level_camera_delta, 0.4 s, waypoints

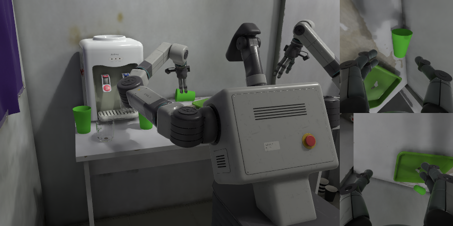R 576 312 1530, -24 95 22, -67 0 -74, 105, tips 0 -62 146, 12 61 147, -12 61 147. L 75 389 1593, 12 79 61, -2 -61 79, 82, tips 0 50 146, 12 -49 147, -12 -49 147. Camera 515, 0 33 94, 100 -1 0

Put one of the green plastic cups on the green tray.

R501500499500500500501t500500500i500500500m500500500 L504526537490497500488t500490500i500506499m500506499
